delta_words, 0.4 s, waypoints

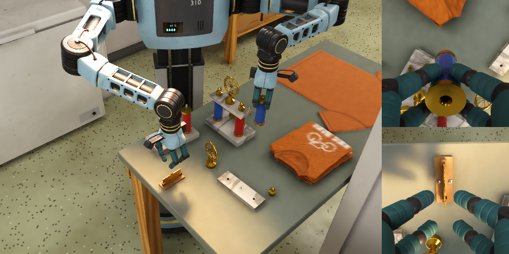R -58 880 822, 0 100 1, -63 0 77, 19, tips 19 -19 130, 19 16 130, -19 16 130, -19 -17 130. L 226 765 957, 0 100 0, -28 0 -96, 7, tips 19 12 130, 19 -11 130, -19 -12 130, -19 12 130. Base. Camera 985, 0 67 74, 100 0 0

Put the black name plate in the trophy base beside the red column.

R left 3 down 50 near 5 tipnear 1 open 7t500498501i500505501m500505501r500495501 L close 7t498488495i503521488m503521489r503478488 B500500500
